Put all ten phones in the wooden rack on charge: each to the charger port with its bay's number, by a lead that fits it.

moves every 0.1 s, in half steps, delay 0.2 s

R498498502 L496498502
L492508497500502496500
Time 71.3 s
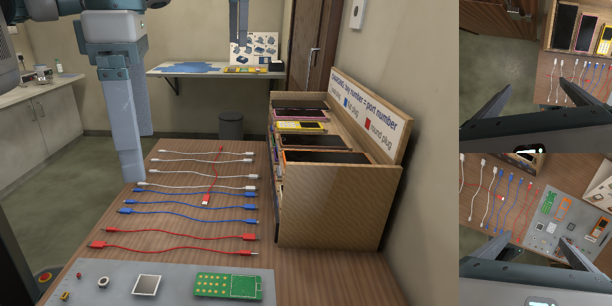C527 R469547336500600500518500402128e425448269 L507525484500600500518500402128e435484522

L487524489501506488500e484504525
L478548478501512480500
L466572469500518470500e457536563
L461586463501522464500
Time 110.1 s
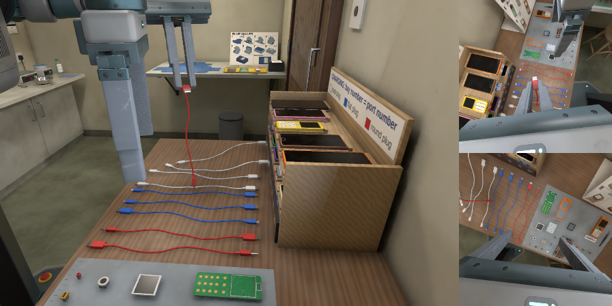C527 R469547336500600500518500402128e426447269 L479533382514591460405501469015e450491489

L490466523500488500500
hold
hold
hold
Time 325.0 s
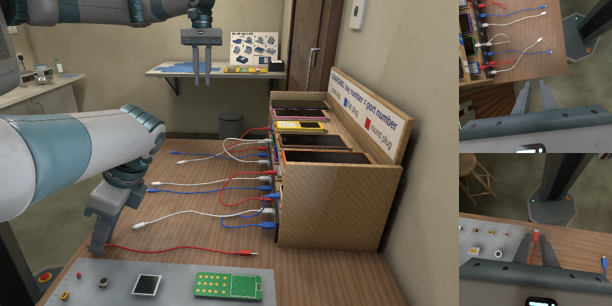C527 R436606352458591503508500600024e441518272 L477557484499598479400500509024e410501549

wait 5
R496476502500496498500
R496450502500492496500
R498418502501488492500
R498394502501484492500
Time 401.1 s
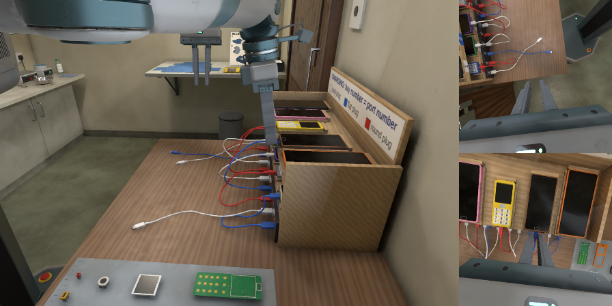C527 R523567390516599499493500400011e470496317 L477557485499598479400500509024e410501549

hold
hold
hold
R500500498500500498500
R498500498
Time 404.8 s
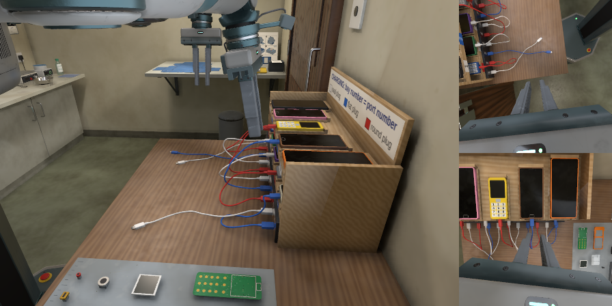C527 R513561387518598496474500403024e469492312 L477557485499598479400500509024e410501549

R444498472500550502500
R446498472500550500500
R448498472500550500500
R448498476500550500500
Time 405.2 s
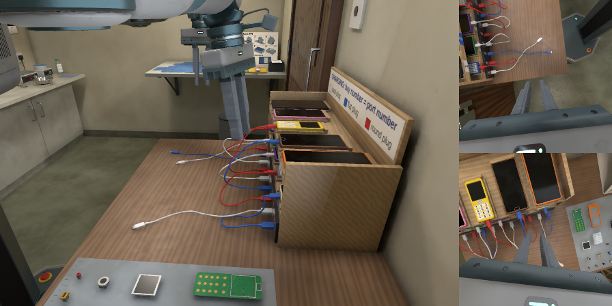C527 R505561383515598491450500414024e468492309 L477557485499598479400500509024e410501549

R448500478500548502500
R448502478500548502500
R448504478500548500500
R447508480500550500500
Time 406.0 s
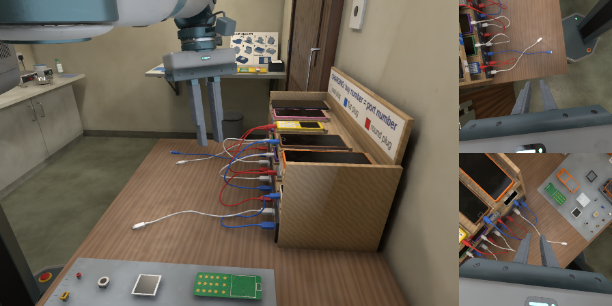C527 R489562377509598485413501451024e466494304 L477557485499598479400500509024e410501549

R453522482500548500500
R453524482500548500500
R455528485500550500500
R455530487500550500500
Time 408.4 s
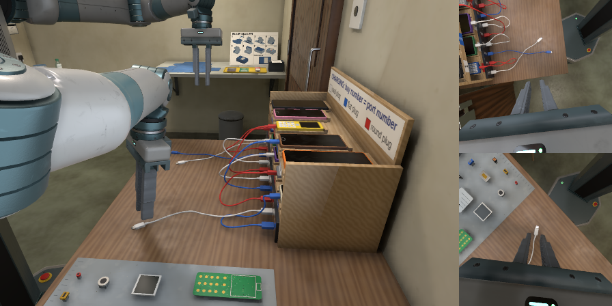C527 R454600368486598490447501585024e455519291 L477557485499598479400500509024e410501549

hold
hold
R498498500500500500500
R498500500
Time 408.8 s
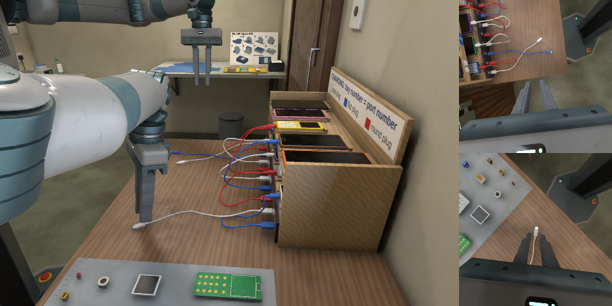C527 R454600368485599491449500586024e454520290 L477557485499598479400500509024e410501549

R496504500
R496508498
R494512498500502500500
R494512496
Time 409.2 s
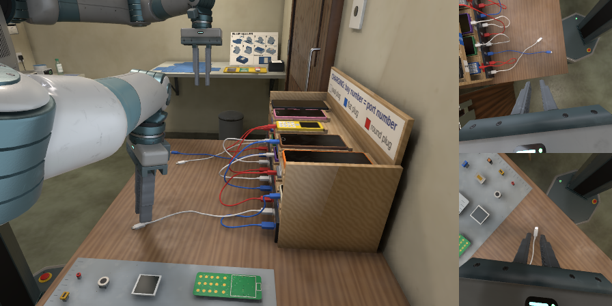C527 R453601368485598491449500586024e454521290 L477557485499598479400500509024e410501549

R494514496
R496514496500502500500
R496514498
R498512498
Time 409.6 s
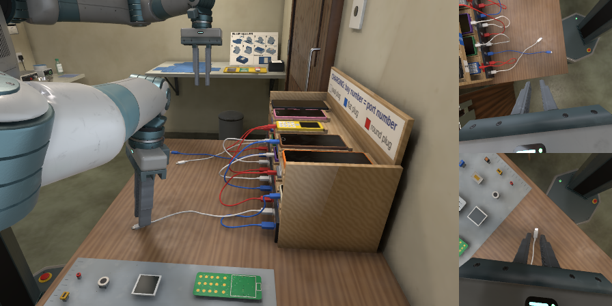C527 R453603367485598491450500586024e454522290 L477557485499598479400500509024e410501549

R498510498
R498508500
hold
R498502500
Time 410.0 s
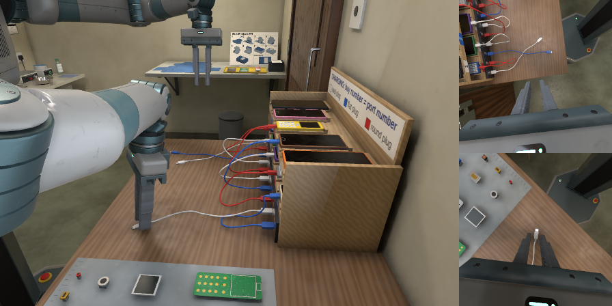C527 R453605367485598491450500587024e453523290 L477557485499598479400500509024e410501549

R500502500
hold
R500502500
hold
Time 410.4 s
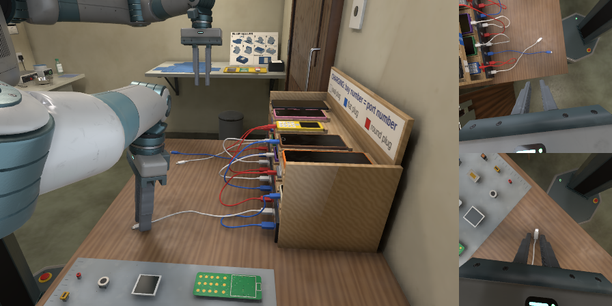C527 R453606367485598491450500587024e453523290 L477557485499598479400500509024e410501549

hold
R498500498
hold
R496500500
R498502500
hold
R498498500
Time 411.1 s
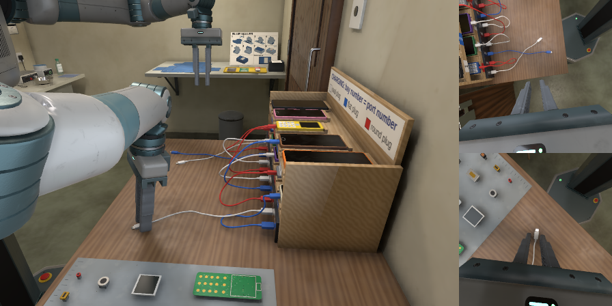C527 R453606367485598491450500587024e453524290 L477557485499598479400500509024e410501549

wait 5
R498498498500500500476
hold
hold
hold
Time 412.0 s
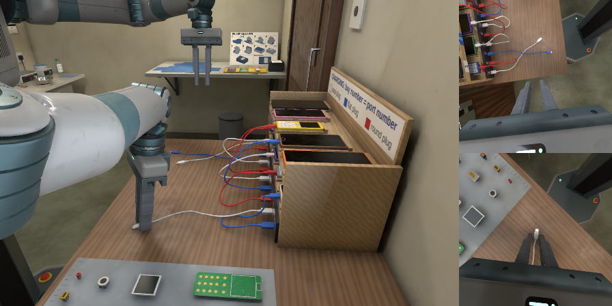C527 R453606367485598491450500587011e453524290 L477557485499598479400500509024e410501549

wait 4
R502484500500496500500
R506468498500488500500
R512452499500478500500
R516442499500468500500
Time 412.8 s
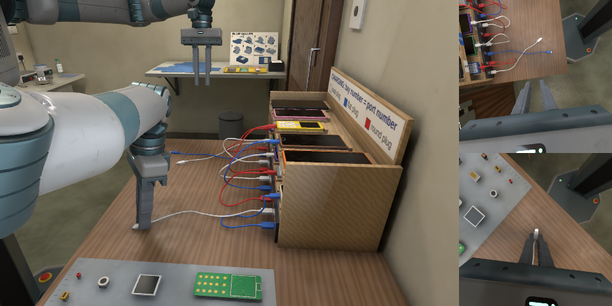C527 R453605367485598491450500586011e453523290 L477557485499598479400500509024e410501549

R522438500500460500500
R526438500500454500500
R528438502500452500500
R530440504500452500500
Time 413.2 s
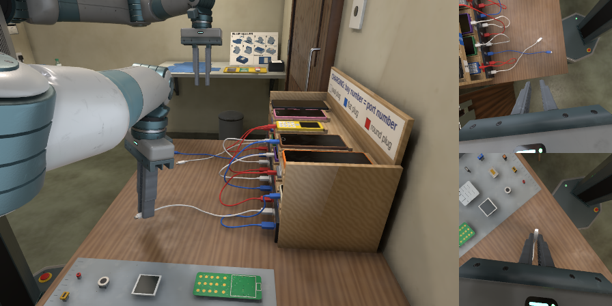C527 R456597367487598489436500577011e455519291 L477557485499598479400500509024e410501549

R530442504500452500500
R534444505500452500500
R534448505500452500500
R536448505500452500500
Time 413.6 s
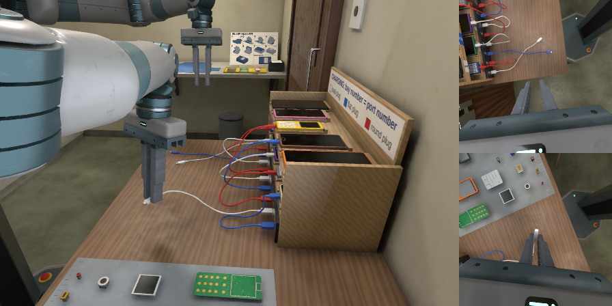C527 R461588368490599486418500558011e458513292 L477557485499598479400500509024e410501549

R536450503500452500500e513460513
R536448501500452500500
R538448499500452500500
R540450501500452500500
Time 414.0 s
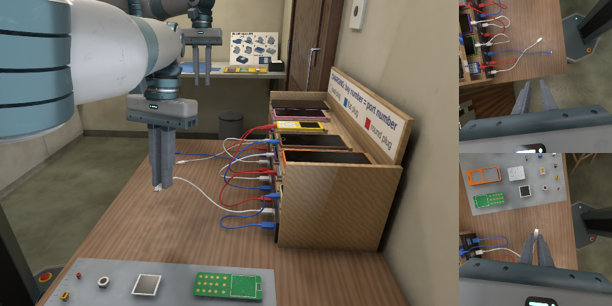C527 R467580368494599484406500534011e460508294 L477557485499598479400500509024e410501549

R544452501500452498500
R544456503500452498500
R544458503500452498500
R544462503500452500500
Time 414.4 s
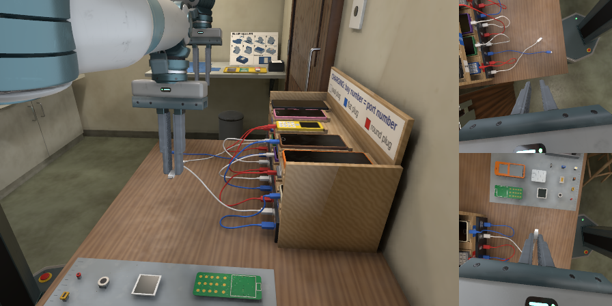C527 R473573368498599483400500509011e461502295 L477557485499598479400500509024e410500549

R544468503500452500500
R544472501500452500500
R542482501500452498500
R544488501500452498500
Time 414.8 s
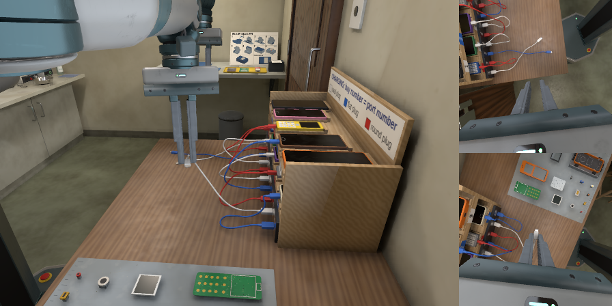C527 R480567369502599483401500483011e462498296 L477557485499598479400500509024e410500549

R542494499500452498500
R542496499500452498500
R542498497500452500500
R542498495500452500500
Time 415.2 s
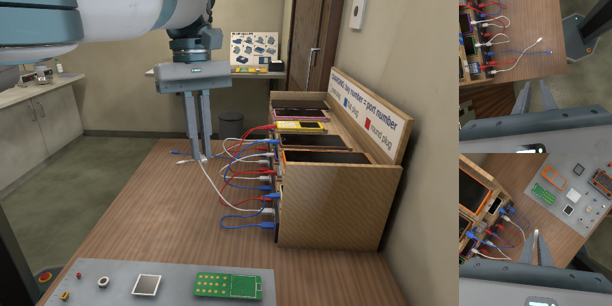C527 R487566369507599485409500458011e462496297 L477557485499598479400500509024e410500549

R542500495500452500500
R540500495500452498500
R540500495500450498500
R540500495500450498500
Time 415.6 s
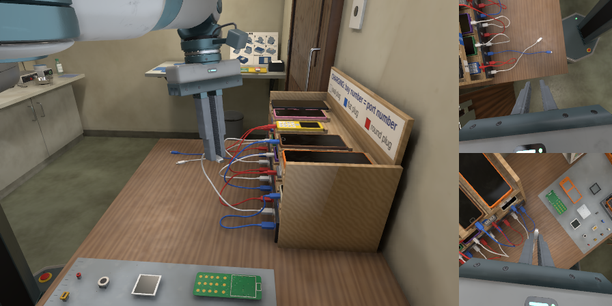C527 R494566369510599487423500436011e462496296 L477557485499598479400500509024e410500549

R542500495500452498500e500492500
R542500497500452498500
R544498497500452498500
R542500497500452500500
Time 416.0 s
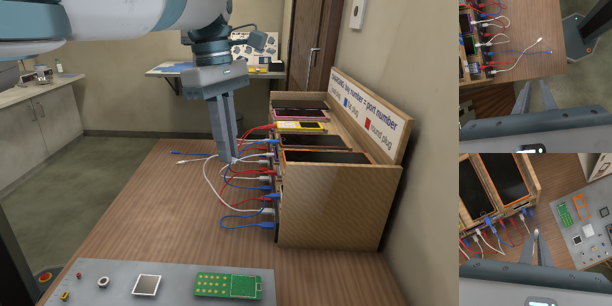C527 R501566368514599490442500418011e461495295 L477557485499598479400500509024e410501549

R544498495500452500500
R544500497500452500500
R544500497500454498500
R542498499500458498500
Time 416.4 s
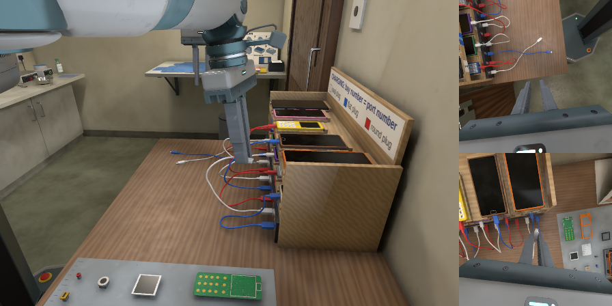C527 R508566367516599494465500406011e461495294 L477557485499598479400500508024e410501549

R534498499500466498500
R528498500500474498500
R522500500500484500500
R518500499
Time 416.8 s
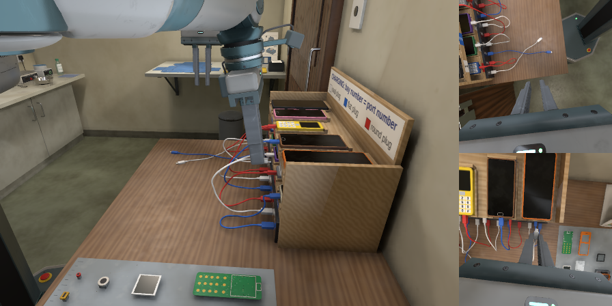C527 R514566367517598498487500401011e461495294 L477557485499598479400500509024e410501549

R514500499500496500500
R510500499
hold
R502498498
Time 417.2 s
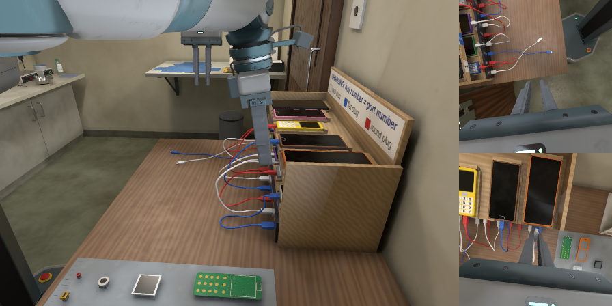C527 R518567367517599499492500400011e461495295 L477557485499598479400500509024e410501549

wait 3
R500498500
hold
R502498500
R504498498
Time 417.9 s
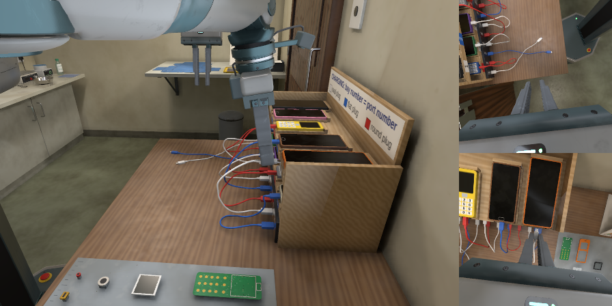C527 R518567367517598499492500400011e461495295 L477557485499598479400500509024e410501549

R504498498
R504498498
hold
hold
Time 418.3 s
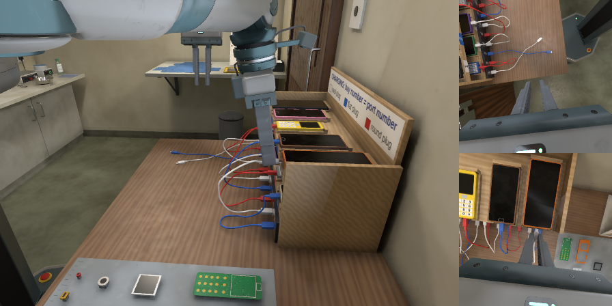C527 R519567367517598499492500400011e462495296 L477557485499598479400500509024e410501549

R500498498
R502498498
R504498498
hold
R504498500
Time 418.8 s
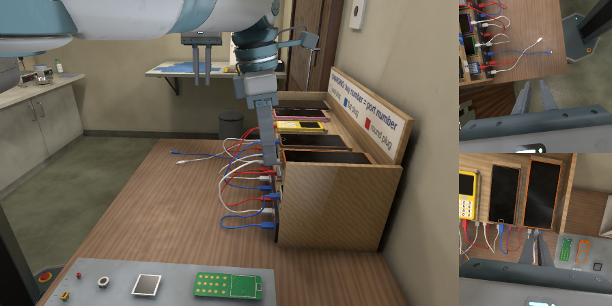C527 R520567367517599499492500400011e462495296 L477557485499598479400500509024e410501549

hold
R504498500
R504498498
R506498498
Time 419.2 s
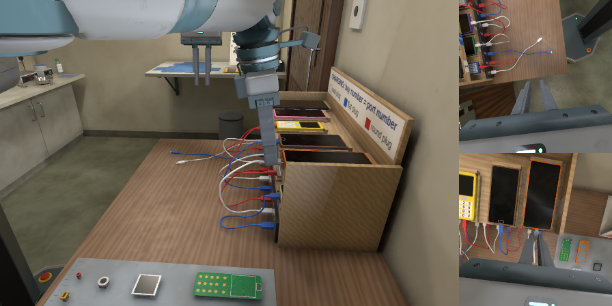C527 R520567367517599499492500400011e462495296 L477557485499598479400500509024e410501549

hold
R506498498
R506498498
R508498497
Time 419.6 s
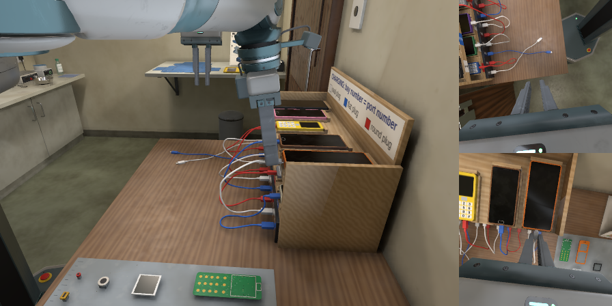C527 R520567367516599499492500400011e462495297 L477557485499598479400500509024e410501549

R508498497
R508498497
R508498499
hold
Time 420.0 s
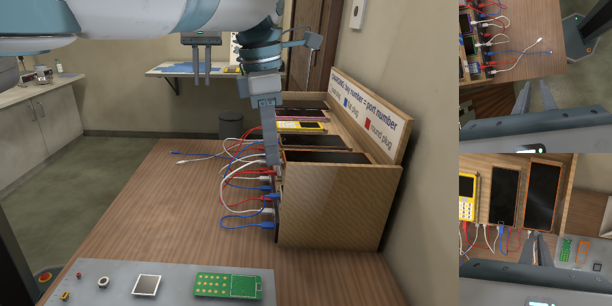C527 R521567367516599499492500400011e462495297 L477557485499598479400500509024e410501549

R506498498
R508498497
hold
R510498497
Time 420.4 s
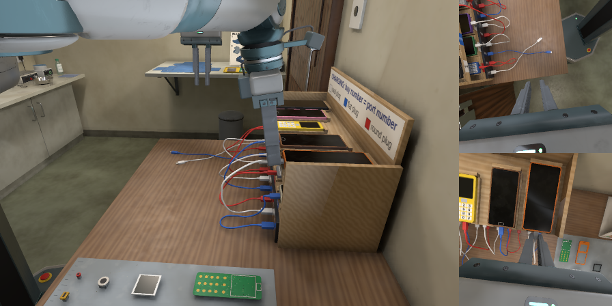C527 R521567367516599499492500400011e462495297 L477557485499598479400500509024e410501549

R512498497
R500500498500500500500
hold
hold
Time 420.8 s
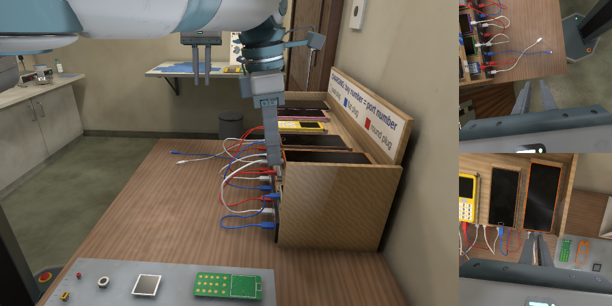C527 R521567367515599499492500400011e463495298 L477557485499598479400500509024e410501549

hold
hold
hold
hold
R498500500
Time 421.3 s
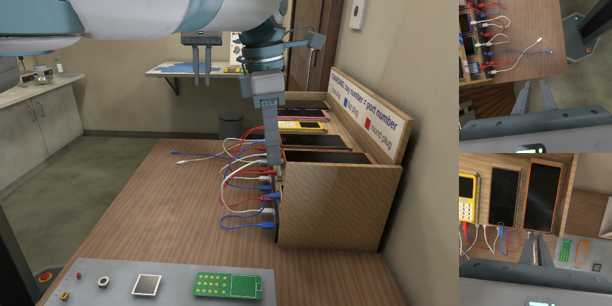C527 R521567367515599499493500400011e462495297 L477557485499598479400500509024e410501549

R496500500
R494500500
R492500499
hold
hold
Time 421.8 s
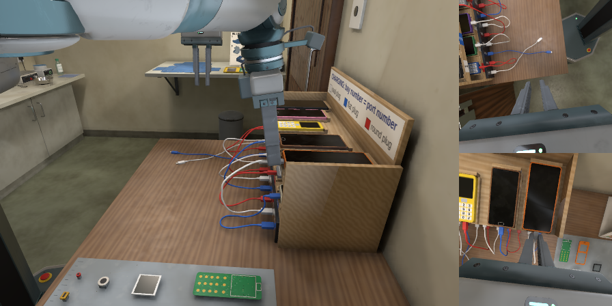C527 R521567367516599499492500400011e462495297 L477557485498598479400500509024e410501549

hold
hold
hold
R498498500500500500500
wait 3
R496498500500500500515
R496498500500500500512
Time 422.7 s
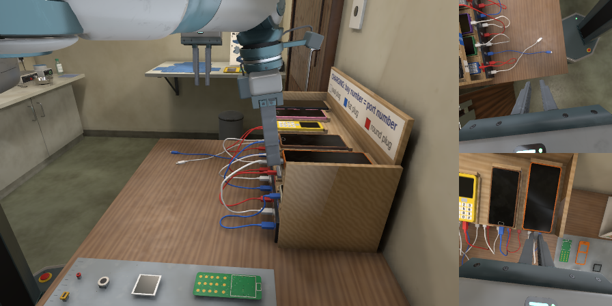C527 R521567367516599499492500400011e462495297 L477557485499598479400500509024e410501549

hold
hold
hold
hold
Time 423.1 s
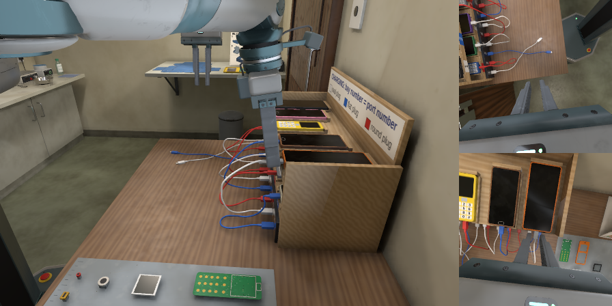C527 R521567367516599499492500400023e462495297 L477557485499598479400500509024e410501549

R494490500 L495500492500508500500
R490482499 L491502483500516500500
R482472501500500502500 L484506473500528500500
R478468500 L480510466502534498500
R474468498500500500500 L477514462502542498500
R472474496500500496500 L477518460502544498500
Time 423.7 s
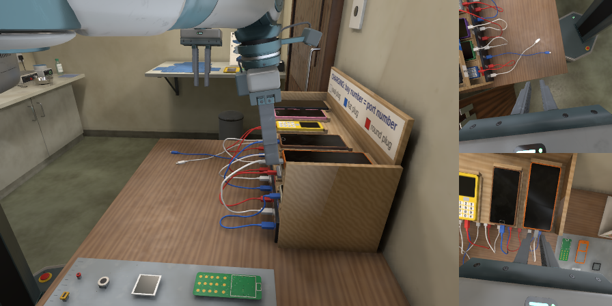C527 R520565367516599499492500400023e462494296 L476558483497598479401500515024e411501548

R470480496500500494500 L477522458500546500500
R470484494501500492500 L479524460500548500500
R468486494499500492500 L479526462500548500500
R469486492499500492500 L481528464500548498500
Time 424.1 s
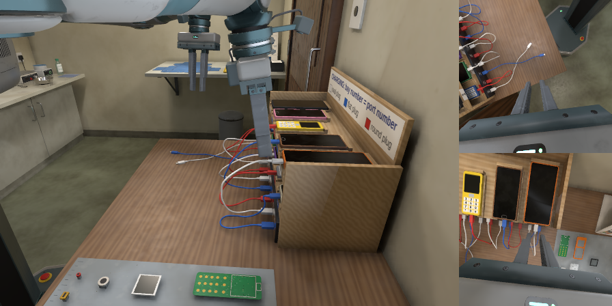C527 R516561367517598499492500400023e461492294 L473561477493598482407501537024e414503546

R467486491499500492500 L478528466502548498500
R465486489499500492500 L478530466502548498500
R463486487499500492500 L478532466502548498500e524512476
R461488485501500492500 L478534468500546498500
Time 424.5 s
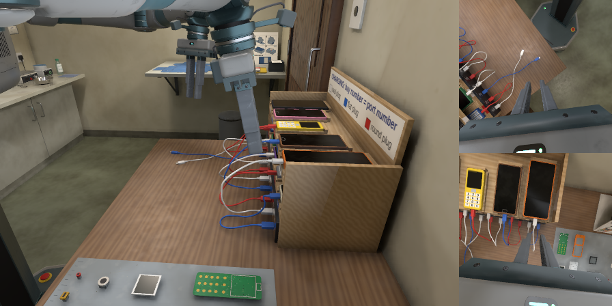C527 R512559365522598498492500400023e459492290 L470565471489598484420501560024e418506542

R461490485501500492500 L478536468500546500500
R461490483501500492500 L480538470500546500500
R459490483498500494500 L480540470500548500500
R459490481498500494500 L482542471502548498500
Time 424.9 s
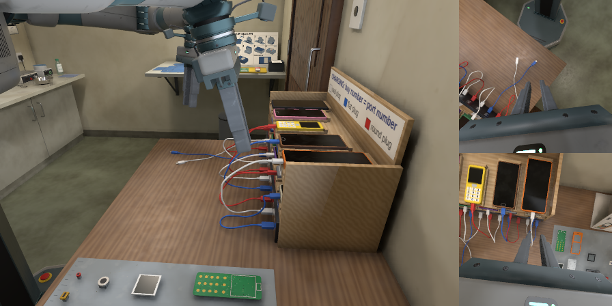C527 R506557363526596498492500400023e456491286 L467571466486598488437501578024e421508539

R457490479499500492500 L482544473502548498500
R457492479499500492500 L482544475502548498500
R456492475499500492500 L482544477500548498500
R454494474499500492500 L480546478500548500500
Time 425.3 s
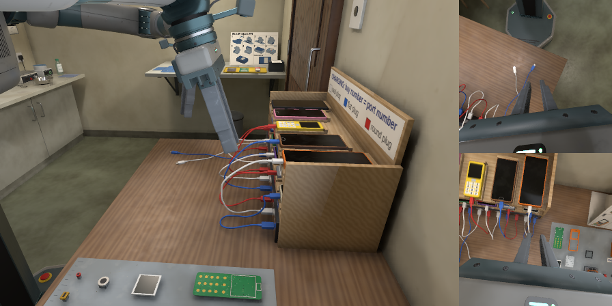C527 R500556361530595498492500400023e453491282 L464577462484598492459500591024e424511535

R452494472499500492500 L481550481500548500500
R452494472499500492500e472496466 L481552483500546500500
R452494470501500492500 L481556485500546500500
R450494470501500492500 L481560485500546500500
